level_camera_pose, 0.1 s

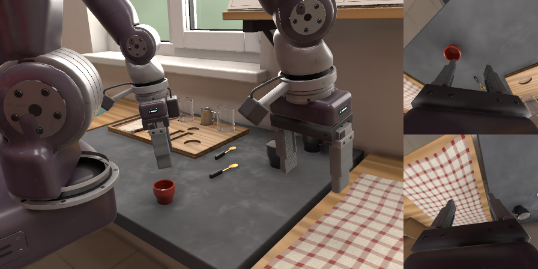R 151 228 457, 16 98 13, -64 0 77, 75. L -86 281 663, 12 99 2, -8 -1 100, 65. Base. Camera 1161, -1 34 94, 100 4 0
R538557364516598513436500577075 L478570416512599502492499600065 B500500500

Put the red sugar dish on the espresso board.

L478575405510599501491500600065
